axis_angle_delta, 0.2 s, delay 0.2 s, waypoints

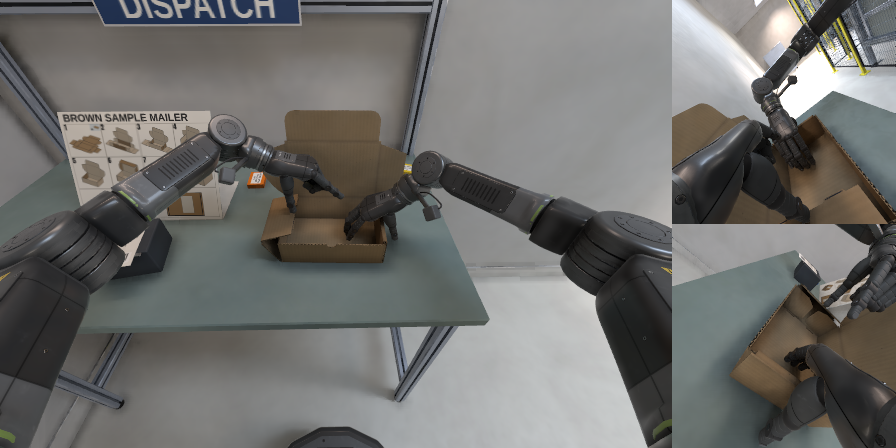R 554 -100 15, 5 2 -100, 3 100 3, 96, tips 15 -12 123, 21 105 124, 4 107 125, -13 106 121, -28 104 102. L 559 37 125, -1 -36 -93, 3 93 -36, 73, tips 15 13 123, 15 -105 124, 6 -44 74, -10 -40 66, -22 -39 60. Base. Head -1 42. Camera 93 -2 509, 72 -1 -70, -1 -100 0

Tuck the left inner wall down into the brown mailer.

right position: -0.2 -0.3 -1.4; rotation: -0.96 0.27 -0.10 2.8; thumb: 0.0 0.0 -0.1; index: 0.0 0.0 0.1; middle: 0.0 -0.2 0.2; ring: 0.0 0.0 0.0; little: 0.0 0.0 0.0
left position: 0.0 -0.7 -0.8; rotation: 0.99 0.16 0.01 1.0; gripper: 7.1; thumb: 0.1 -0.2 0.1; index: 0.0 0.0 0.0; middle: 0.0 0.0 0.0; ring: 0.0 0.0 0.0; little: 0.0 0.0 0.0
base: 0.0 0.0 0.0
head: -0.1 0.0
